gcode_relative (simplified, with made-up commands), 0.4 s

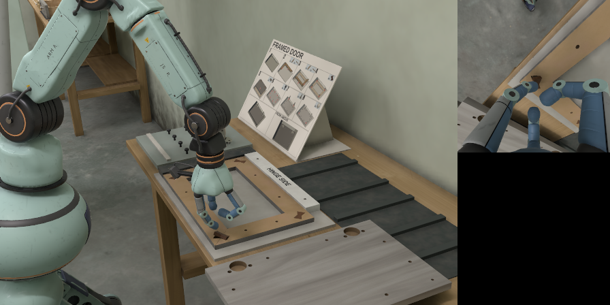R 295 -328 42, 0 1 -100, 97 25 0, 9, tips 0 0 147, 16 9 108, -16 9 108. Base. Camera -71 -1340 699, 34 84 -41, 92 -40 -5

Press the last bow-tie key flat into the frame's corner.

G91 G1 X0.0 Y0.0 Z-7.3 A0.0 B0.0 C0.0 S9.5
